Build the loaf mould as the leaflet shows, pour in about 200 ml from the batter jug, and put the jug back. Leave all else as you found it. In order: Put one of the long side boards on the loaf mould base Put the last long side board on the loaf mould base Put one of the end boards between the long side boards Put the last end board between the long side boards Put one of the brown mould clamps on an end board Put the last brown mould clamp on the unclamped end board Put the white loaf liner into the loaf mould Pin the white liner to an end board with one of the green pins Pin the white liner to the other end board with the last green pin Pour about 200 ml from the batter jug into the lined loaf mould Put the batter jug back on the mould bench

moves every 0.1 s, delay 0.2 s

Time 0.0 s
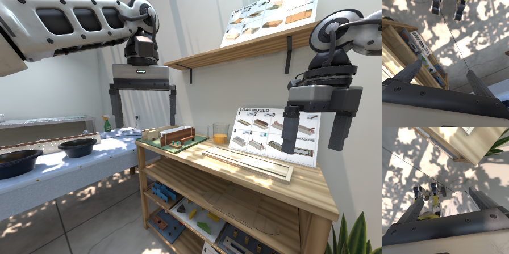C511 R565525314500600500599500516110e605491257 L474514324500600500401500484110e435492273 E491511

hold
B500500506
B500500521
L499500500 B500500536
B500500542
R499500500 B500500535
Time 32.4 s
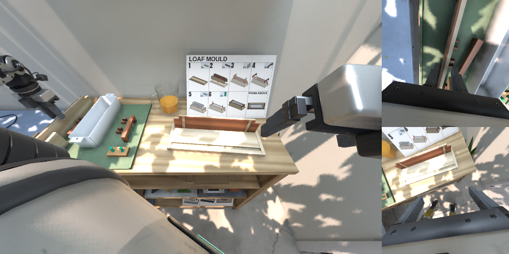C548 R547542283507591540599500483110e602477221 L355596352500600500600500493030e384533287 E530548

L499511500
hold
hold
L500500500500500500470
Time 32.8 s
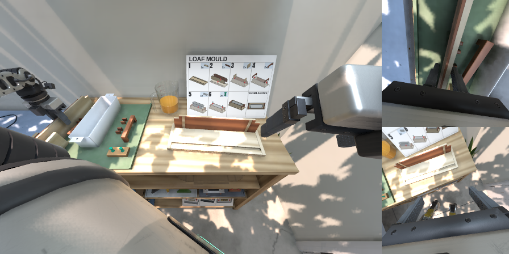C548 R547542283507591540599500483110e602477221 L355606352499600500600501493030e385533289 E530548

hold
hold
hold
L500498500
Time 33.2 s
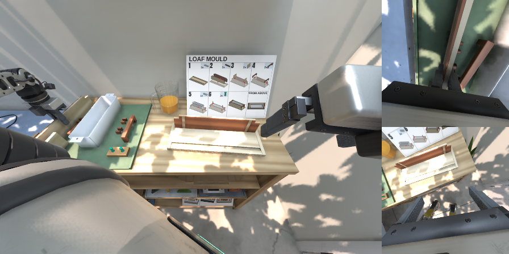C548 R547542283507591540599500483110e602477221 L355606352500600500600500493012e385533289 E530548

L500491500
L500484500
L501482500
L501484500
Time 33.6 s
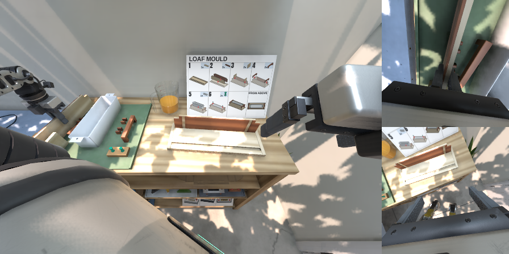C548 R547542283507591540599500483110e602477221 L355603352500600500600500493012e385533288 E530548

L501490500
hold
hold
hold
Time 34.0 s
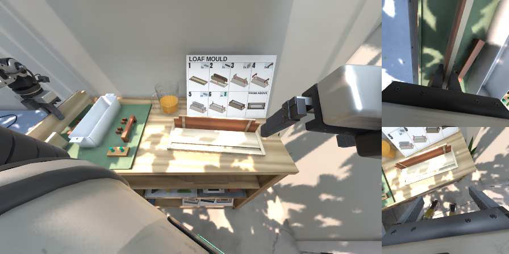C548 R547542283507591540599500483110e602477221 L355598352499600500600501493012e384533287 E530548

L499487500
L501474500500501500500e499502496
L508465497500502500500
L517462495500504500500
L530468490499508500500
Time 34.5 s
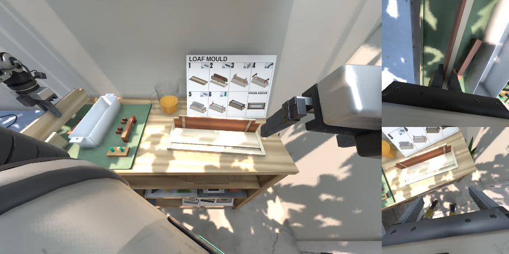C548 R547542283507591540598500483110e602477221 L355593352500600500600500493012e384533286 E530548

L543477486499511500500e495507477
L547485483499513500500
L548489484500513499500
L549489483499513499500e496493483
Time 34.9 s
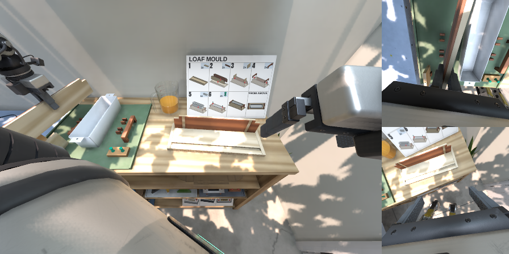C548 R547542283507591540598500483110e602477221 L367579348499600500598501482012e381535278 E530548

L550488483499514499500e497487488
L551487483499514499500e498487492
L551488483499513499500e498486495
L551490483499513499500e499489500
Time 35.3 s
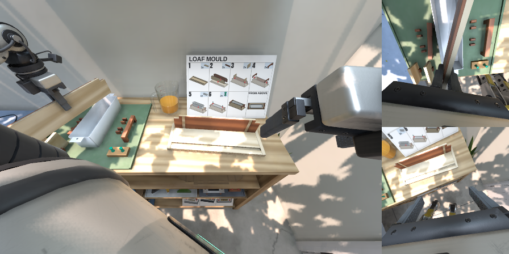C548 R547542283507591540598500483110e602477221 L388574341498600500592502462012e380533270 E530548

Re500500499 L551491485499514499500e501490505
L553493487499514499500
L555495489499514499500
L556497489499514499500
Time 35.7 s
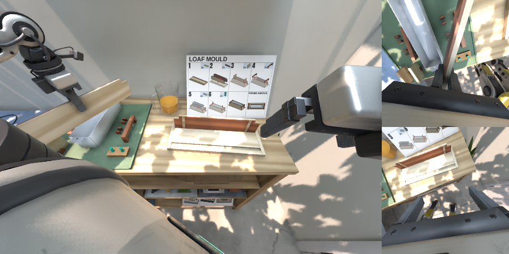C548 R547542283507591540598500483110e602477221 L410569333498600500583502444012e380527270 E530548

L555499488499514499500
L553502489499514499500
L552504492500514499500
L553506494500514499500
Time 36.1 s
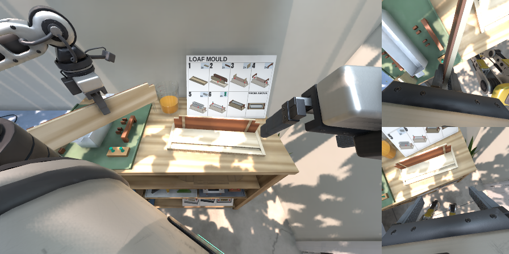C548 R547542283507591540598500483110e601477221 L434567328498600499569501428012e382526281 E530548

L553508496499514500500
L553511498499514500500
Re499500500 L551512498500514500500e536502545
L550514499500514500500
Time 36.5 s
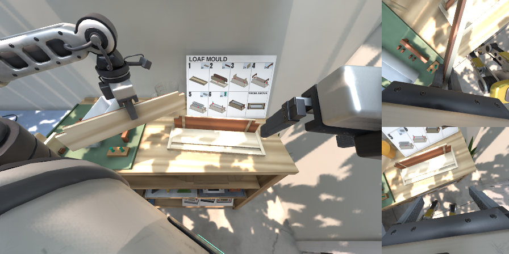C548 R547542283507591540598500483110e601477221 L454570325498600499554501416012e391527301 E530548

L550515501500513499500
L551518500500513499500
L551518501500513500500
L550519501500513500500
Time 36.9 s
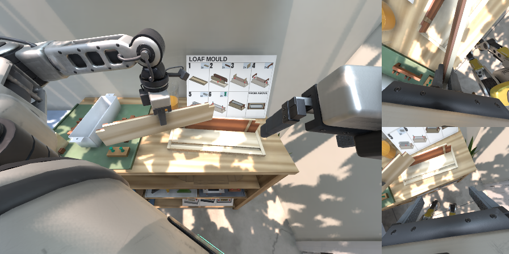C548 R547542283507591540598500483110e601477221 L480577325497600499533500406012e410529320 E530548

L550519501500513500500
L550518500500513500500e551508514
Re502502500 L550517500500513499500e550506510
L545518500500512499500e543506506
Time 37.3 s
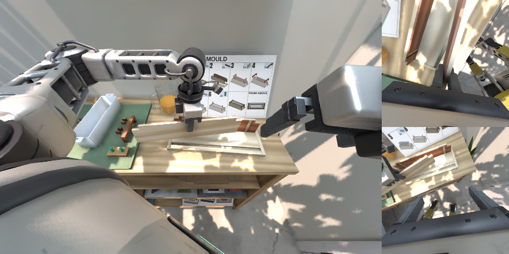C548 R547542283507591540598500483110e601477221 L502585325496600500513500401012e432533331 E530548

L537517501500510500500
L526515502501507500500
L515515501501504499500
L507509501
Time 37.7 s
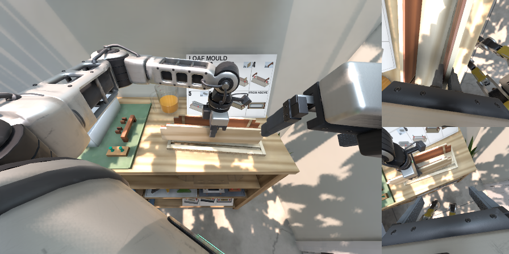C548 R547541283507591540599500483110e601477221 L522592325496600500495500400012e452535334 E530548

hold
hold
hold
hold
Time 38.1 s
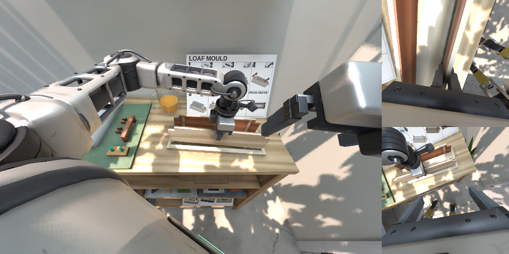C548 R547541283507591540598500483110e602477221 L526597325497600501492501400012e457538334 E530548

L499507504
L499513507
L499511505500500501500
L500505501
L499503498
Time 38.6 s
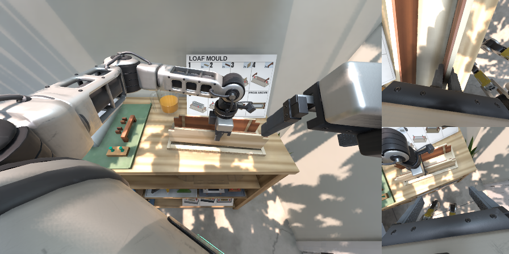C548 R547541283507591540599500483110e602477221 L526600326497600501492500400012e456539334 E530548

L499503497
L499503497
L499503497
L499504499
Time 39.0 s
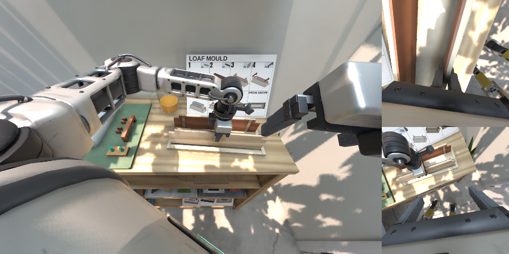C548 R547541283507591540599500483110e602477221 L526601326498600501492501400012e456540334 E530548

L500504501
L502503502500500500500
L504502501501500498500
L503504501501500497500
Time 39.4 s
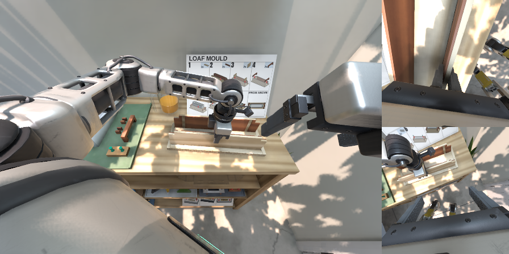C548 R547541283507591540599500483110e602477221 L526603326496600501492500400012e457541334 E530548

L502506502500500496500
L501507501500500496500
L500508501
L500509501
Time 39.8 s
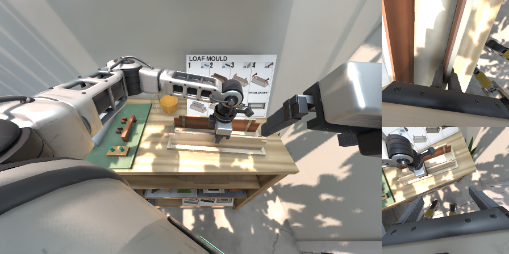C547 R547541283507591540599500483110e602477221 L526603326497600501492500400012e457541334 E530548

hold
hold
L501507502
L502505502
L503505502
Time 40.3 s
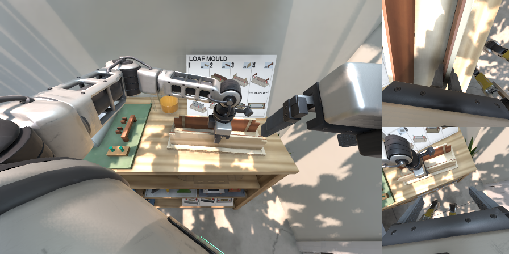C547 R547541283507591540599500483110e602477221 L527603326499600501492501400012e456541334 E530548

L504506502
L503507502
L501504502
L500504502
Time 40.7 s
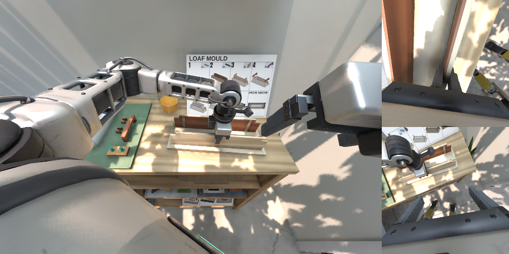C548 R547541283507591540599500483110e602477221 L527604326500600500492500400012e456542334 E530548

L499505502
hold
hold
L499504502
L499503502501500500514
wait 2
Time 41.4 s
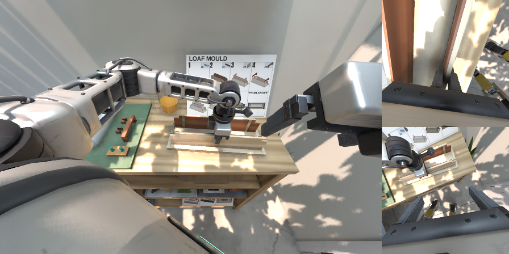C547 R547541283507591540599500483110e602477221 L527604326500600500492500400012e456542334 E530548

L500500500500500500500
L500498500
L500489499
L499478499
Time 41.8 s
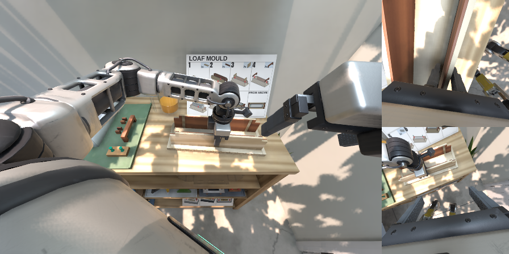C548 R547541283507591540599500483110e602477221 L527605326500600501492501400026e455542334 E530548

L498470500
L494469500500499500505
L483474499500495500500
L471482499500492500497
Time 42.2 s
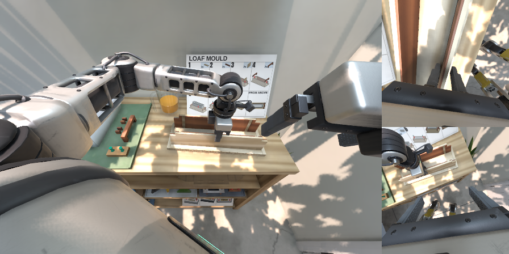C548 R547541283507591540599500483110e602477221 L526597326500600501492501400026e454538334 E530548

L458490498500489500500
L449496498499487500500
L446499499499486500500
L445499500500485501500
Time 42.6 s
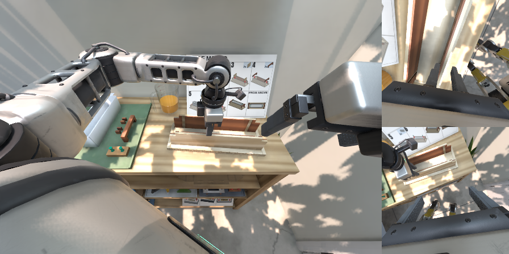C548 R547541283507591540599500483110e602477221 L514588326500600502503502400028e442534334 E530548

L445500500500485501500
L445501499499486500500e446491469
L445501498499486500500
L445501498500486501500
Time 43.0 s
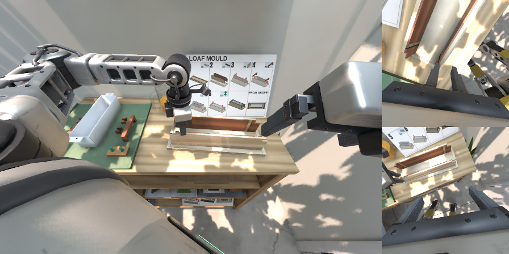C548 R547541283507591540599500483110e602477221 L490587325500600501526501403028e417533325 E530548

L445501498500486501500
L446501498500486500500
L447501498500486500500
L447502499499486501500
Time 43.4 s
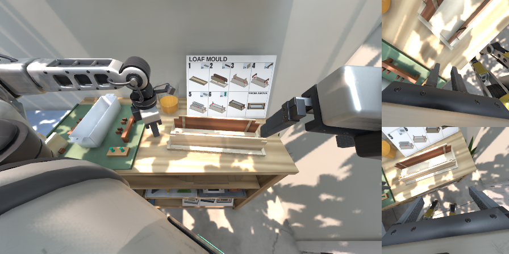C548 R547542283507591540599500483110e602477221 L465589325500600501546501411028e395529307 E530548

L446502499499486501500
L445501499500486500500e484493447
L445500499500486500500e489495451
L445500498500485501500e494494457
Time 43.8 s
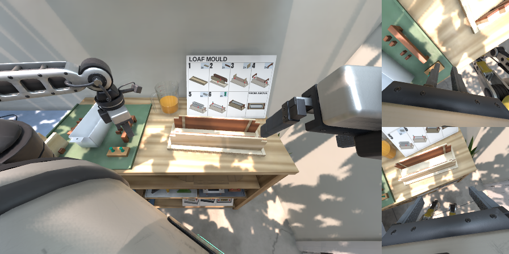C548 R547542283507591540599500483110e602477221 L441589324500600500564500423028e383524283 E530548

L445500498500485501500e497494462
L445500498500486500500e499496466
L446500499500486500500e501497475
L447500499500486501500e501499480
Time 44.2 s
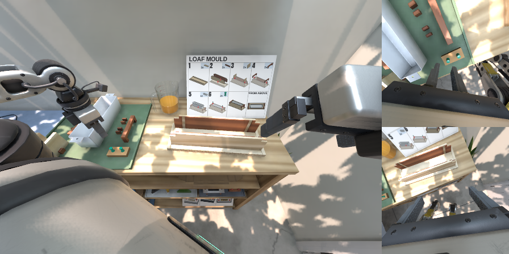C548 R547542283507591540599500483110e602477221 L420589323499600500578500437028e379522263 E530548

L448500498500486501500
L448501498500486500500
L447501499500486500500
L446500500500486501500e500503499
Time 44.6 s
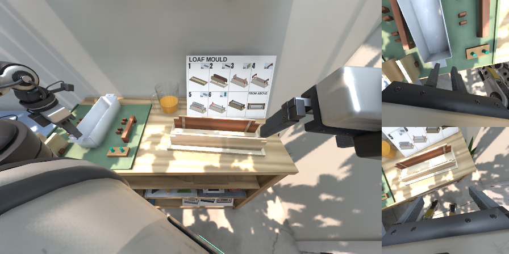C548 R547542283507591540599500483110e602477221 L393590323500600500591500458028e380521253 E530548

L445500499500486501500e499506503
L445500498500486500500
L447501499500486501500
L452503501500487501500
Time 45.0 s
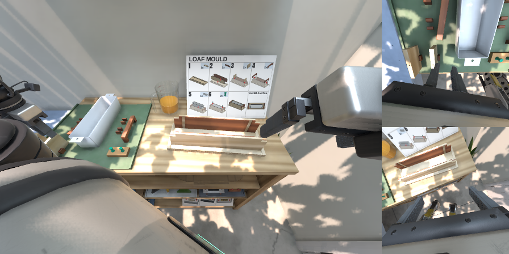C548 R547542283507591540599500483110e602477221 L369590322500600500598500479028e380522252 E530548

L464507500500491501500
L476510499500494501500
L489506500
L497502501
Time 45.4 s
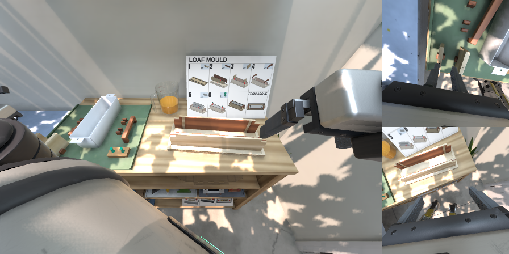C548 R547543283507591540599500483110e602477221 L348592322500600499600500497028e379524258 E530548

L500500501
hold
L500501500e500504499
L501508499
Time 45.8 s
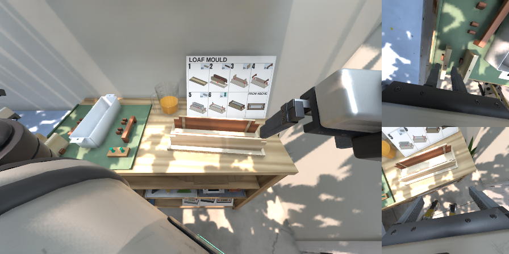C548 R547543283507591540599500483110e602477221 L345593322500600499600500500028e379524260 E530548

L502516498501499500500
L502520498
L501521499
L500518500
